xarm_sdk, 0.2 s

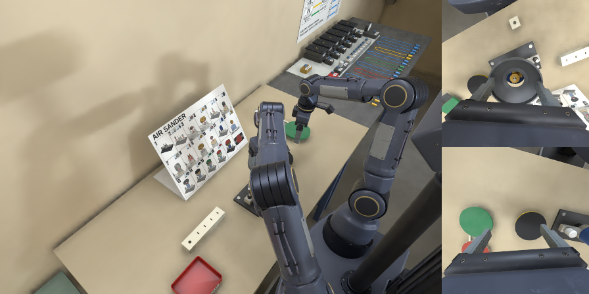R 400 -378 149, 0 0 -100, -30 96 0, 107. L 406 -115 187, 0 0 -100, 49 87 -1, 89. Base. Camera 89 508 969, 44 -54 -72, -77 -63 -1
right.set_servo_cartesian([399.7, -378.2, 149.5, 179.9, 0.2, -162.8])
right.set_gripper_position(830)
left.set_servo_cartesian([406.3, -115.2, 187.3, -179.7, -0.1, 150.9])
left.set_gripper_position(685)
base.move(0.0, 0.0, 0.0)

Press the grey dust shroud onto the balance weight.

right.set_servo_cartesian([399.6, -378.1, 149.6, 179.9, 0.2, -162.8])
left.set_servo_cartesian([405.7, -114.5, 187.7, -179.7, 0.0, 150.9])
left.set_gripper_position(740)
